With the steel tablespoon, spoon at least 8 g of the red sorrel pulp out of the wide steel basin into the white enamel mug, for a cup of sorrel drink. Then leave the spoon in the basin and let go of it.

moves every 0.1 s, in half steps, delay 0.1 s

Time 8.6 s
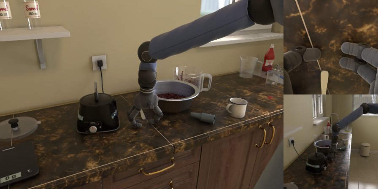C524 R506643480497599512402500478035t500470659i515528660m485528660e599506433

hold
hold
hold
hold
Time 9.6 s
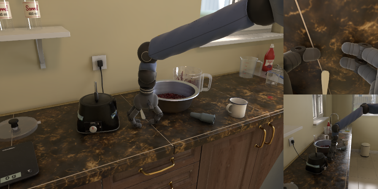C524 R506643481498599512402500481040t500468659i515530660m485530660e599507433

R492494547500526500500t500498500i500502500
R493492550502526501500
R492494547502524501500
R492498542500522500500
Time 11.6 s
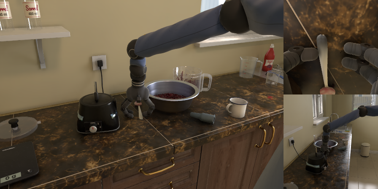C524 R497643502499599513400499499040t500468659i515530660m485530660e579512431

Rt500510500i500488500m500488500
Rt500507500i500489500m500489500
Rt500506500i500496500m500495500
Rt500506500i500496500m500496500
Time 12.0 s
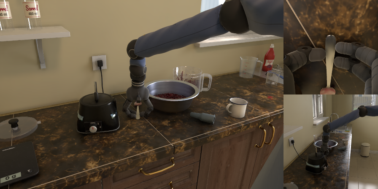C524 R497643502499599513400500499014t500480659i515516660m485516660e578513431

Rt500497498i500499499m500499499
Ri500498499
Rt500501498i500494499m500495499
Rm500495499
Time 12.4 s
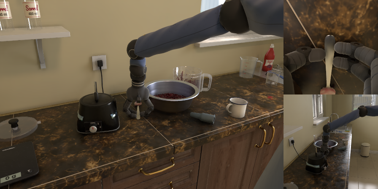C524 R497643502500599513400500499014t500479657i515515659m485515660e578513431

Ri500497500
Rm500498499
Ri500497499
hold
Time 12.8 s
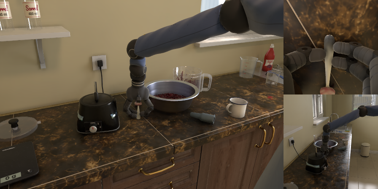C524 R497643502500599513400500499011t500480658i515513660m485512660e578512431

R502494489500498500500
R500488477501494498500
R504472460501490498500t500503499i500497499m500497500
R502452444501486498500
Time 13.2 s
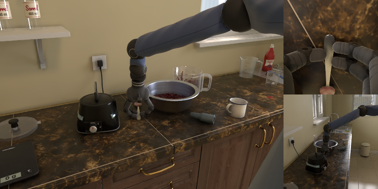C524 R497642499500599513400500496009t500481658i515512660m485512659e580511431

R506434438503484499500
R505418435504486500500e545440504
R508404441503492502500
R506394452504496505500
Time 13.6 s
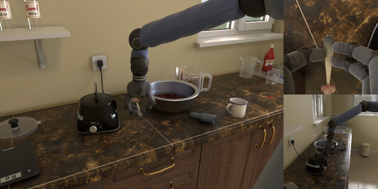C524 R499628487498599516401501486009t500481658i515512660m485511660e591500433

R510388469506504509500
R516384486506512513500i500497499e570452497
R522392502503520518500e577458494
R524406518500526523500e582474493
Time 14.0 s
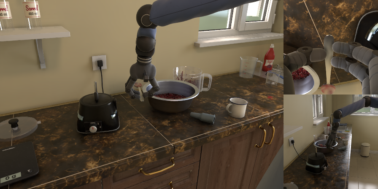C524 R502605482491597521401493491009t500481658i515512660m485511660e606488432

R524424526497528527500
R523438535494528529500
R524452536492528528500
R527460540489526529500
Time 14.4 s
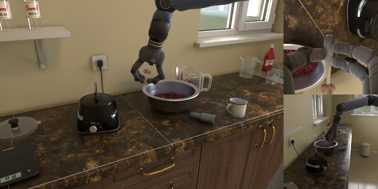C524 R507590489477595522404474512009t500481658i515512660m485511660e623485430

R526466537486524529500
R528474539485524528500
R528480539481522526500e547528492
R525482539479522527500
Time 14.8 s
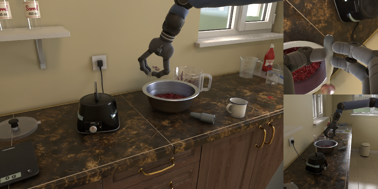C524 R512584497462591517415458533009t500481658i515512660m485511660e638490428

R528488539477520526500
R529492537475518525500
R531494538474518524500
R529496537473516521500
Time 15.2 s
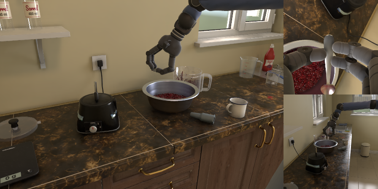C524 R518582506448585508430452552009t500481658i515512660m485511660e645496427

R533502535469514519500
R533504535468514518500i500497498
R534512533467512512500
R534518533465508507500
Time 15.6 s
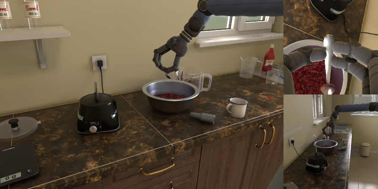C524 R524583514437578495443458570009t500481658i515512660m485511660e646502427

R529522525466506502500e408500523
R522520518472502496500e392492522
R514510508483500494500e408490518
Re443498509
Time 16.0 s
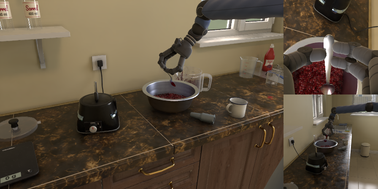C524 R530588519436574480446475580009t500481658i515512660m485511660e631503431

hold
R501500491
R499500494
R494506491500500496500
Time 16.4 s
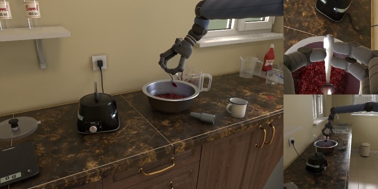C524 R531588520437575479445477580009t500481658i515512660m485511660e627502431

R487520483501498494500
R481538474500496493500
R478552467499496490500
R477560465500496488500
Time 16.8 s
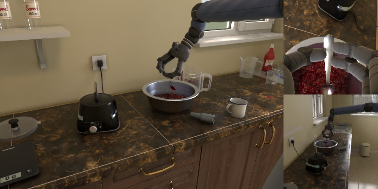C524 R528594516441577477443479579009t500481658i515512660m485511660e625503432

R481560467501494487500
R484554476501494487500
R490550486504494486500
R497546493505494484500
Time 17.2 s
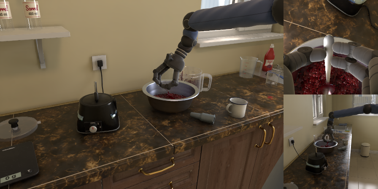C524 R525607511449583476438484577009t500481658i515512660m485511660e620508433

R501542498506492483500
R506540501507492481500
R508538503509492478500e425500503
R510538504510492476500e423502502
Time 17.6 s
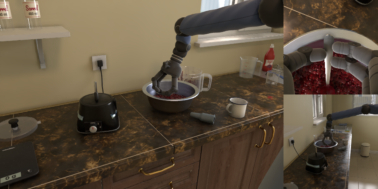C524 R526617512461589477432489573009t500481658i515512660m485511659e610508433

R510534506510492473500m500499500e411504499
R510532506511494474500e418508496
R508536505514494473500t500503499e435512495
R511530505516496475500e451508495
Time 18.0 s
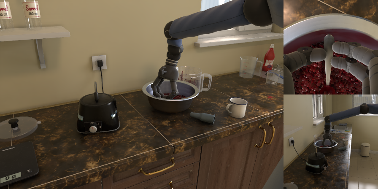C524 R529624515480596483427496568009t500481658i515512660m485511659e597507433

R511532502518498476500e463512498
R510520504521500478500m500499501
R507520500523500479500
R503510502524500480500
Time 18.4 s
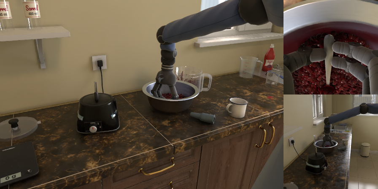C524 R532631517497600496425500567009t500481658i515512660m485511660e593506433

R502502501524500480500
R502492501524500480500
R503480499522500480500
R501468498517500485500
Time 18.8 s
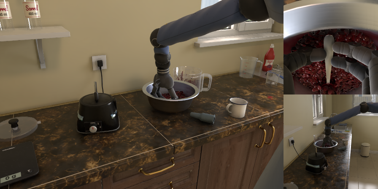C524 R533632518511598514425499566009t500481658i515512660m485511660e593503433

R499456497511500490500
R501450498508500495500e487476499
R501454498
R500468496
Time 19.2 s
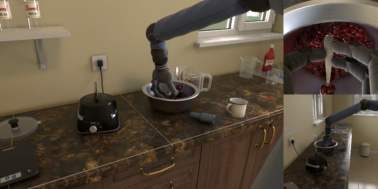C524 R533623519517596521425499566009t500481658i515512660m485511660e593497433

hold
R499494497m500498499
hold
hold
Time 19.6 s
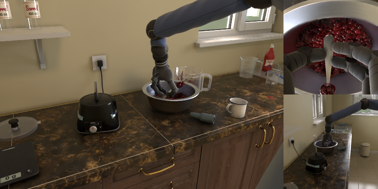C524 R533621519517596521425499566009t500481658i515512660m485511660e593494432

hold
hold
R500496496
R500496496
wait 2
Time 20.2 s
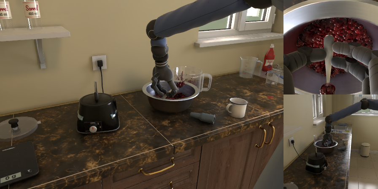C524 R534621519517596521425499566009t500481658i515512660m485511660e594494432

R498482496
R496468495
R496454495
R503448492500502500500
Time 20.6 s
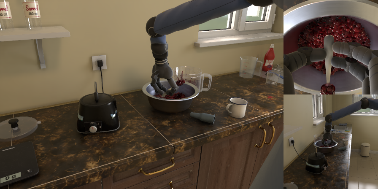C524 R533617519517596521425499566009t500481658i515512660m485511660e594492432

R517454487498508499500
R538470481498514499500e522490499
R560486476500518500500e542490500
R572492472500520500500e554496501
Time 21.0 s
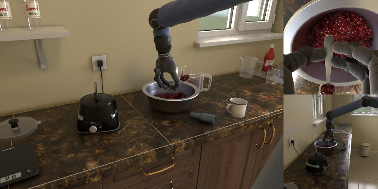C524 R539610516519596519430499571009t500481658i515512660m485511660e599487432

R578498469498522499500
R578498469498524499500
R577498470501524498500
R577498470501524498500
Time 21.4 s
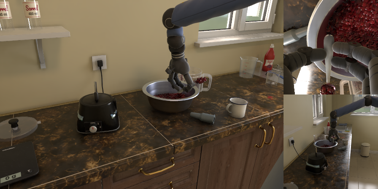C524 R556610510521596516443499582009t500481658i515512660m485511660e614486432

R578498469498524499500
R577498470498522499500e555502492
R575504471499520502500
R571508473499520502500
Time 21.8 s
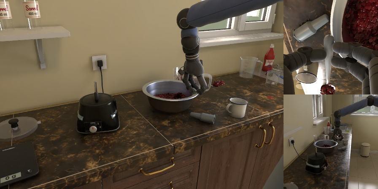C524 R572610504524596513457499590009t500481658i515512660m485511660e629485430

R567516476496518502500
R561520477495514504500
R551520478497512505500
R542516482497510505500
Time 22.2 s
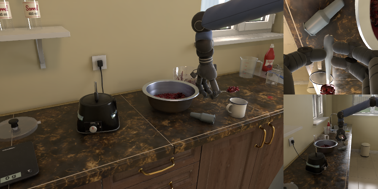C524 R587615500522597508468500595009t500481658i515512660m485511660e642488427

R532512487498506503500
R521508489499504502500e518508494
R509502494e503504499
Re497504501
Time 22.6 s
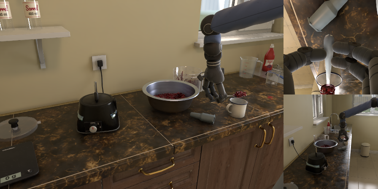C524 R593618497520598506473500596009t500481658i515512660m485511660e650490425

R499496497500500500500
hold
hold
R499488497499500509500
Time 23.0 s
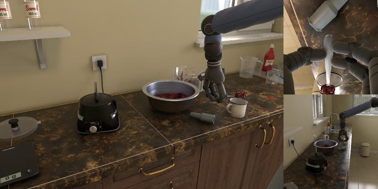C524 R593618498519598505473500596009t500481658i515512660m485511660e651490425

R501480498496500518500
R506470501492500528500
R507466504490500534500
R510464504488500538500
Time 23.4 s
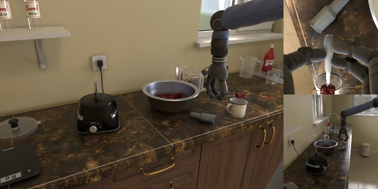C524 R593614498505600501473500596009t500481658i515512660m485511660e658491422

R511464502487500539500e553514476
R514464504487500539500e554514475
R516466505490500539500e548518476
R522468507490500539500
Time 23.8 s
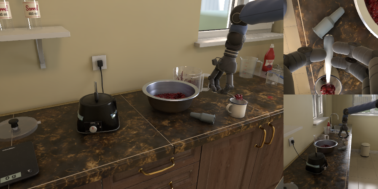C524 R595608499477597493473501596009t500481658i515512660m485511660e671493416

R526468504487500539500
R529470506487500539500
R529474506487500539500
R532474506489500540500
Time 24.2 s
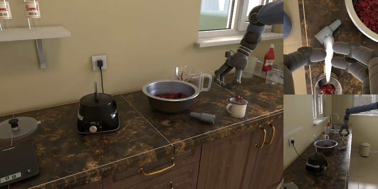C524 R599602501451586485473502596009t500481658i515512660m485511660e680497411

R532476506490500539500
R535478508488500538500
R534482507488500538500
R527484505490500531500
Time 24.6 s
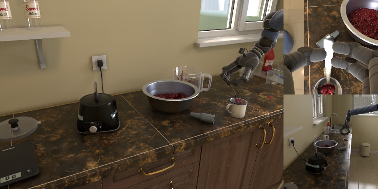C524 R606597503430568478472502596009t500481658i515512660m485511660e682502410

R522486502492500524500
R510490499496500514500
hold
R497496493
